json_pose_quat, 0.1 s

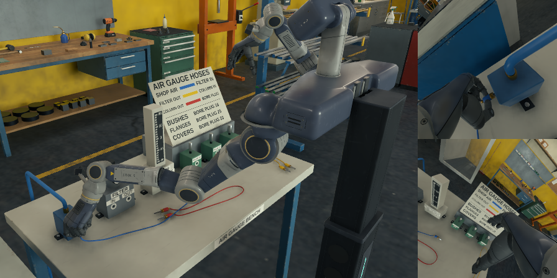R 457 -184 490, 0 0 -100, 100 0 0, 96, tips 15 -12 123, 21 106 124, 4 106 125, -13 107 122, -28 104 102. L 585 496 33, 8 -13 -99, 1 -99 14, 0, tips 18 -36 105, 18 -57 107, 6 -45 63, -10 -43 56, -22 -41 51. Base. Camera -366 933 850, 60 -68 -43, -75 -67 1
{"right": {"position": [0.457, -0.184, 0.490], "rotation": [0.000, 0.707, 0.707, -0.001], "gripper": 0.096, "thumb": [0.015, -0.012, 0.123], "index": [0.021, 0.106, 0.124], "middle": [0.004, 0.106, 0.125], "ring": [-0.013, 0.107, 0.122], "little": [-0.028, 0.104, 0.102]}, "left": {"position": [0.585, 0.496, 0.033], "rotation": [0.067, 0.997, 0.009, 0.042], "gripper": 0.000, "thumb": [0.018, -0.036, 0.105], "index": [0.018, -0.057, 0.107], "middle": [0.006, -0.045, 0.063], "ring": [-0.010, -0.043, 0.056], "little": [-0.022, -0.041, 0.051]}, "base": [0.000, 0.000, 0.000]}

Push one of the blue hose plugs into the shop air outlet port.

{"right": {"position": [0.458, -0.184, 0.490], "rotation": [-0.001, 0.707, 0.707, 0.000]}, "left": {"position": [0.596, 0.495, 0.034], "thumb": [0.021, -0.052, 0.097], "index": [0.022, -0.041, 0.096], "little": [-0.021, -0.041, 0.052]}, "base": [0.000, 0.000, 0.001]}
